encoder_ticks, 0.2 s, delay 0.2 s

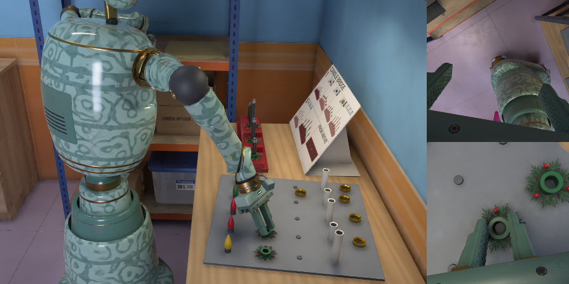R joints 69 125 -120 119 37 -45 -47, 99 -655 32, 5 -50 -87, -99 -12 0, 26. L joints 105 64 -94 129 126 -108 99, 398 262 183, 0 0 -100, 0 -100 0, 110. Torso joints 268. Base. Camera -768 -1257 849, 65 60 -47, 69 -72 1
2830,3475,684,3400,2468,1540,1517,26,3240,2775,979,3511,3480,822,3174,110,268,0,0,2048

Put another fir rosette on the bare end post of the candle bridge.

2891,3533,701,3425,2555,1499,1403,20,3239,2776,979,3510,3479,823,3173,110,269,0,0,2048
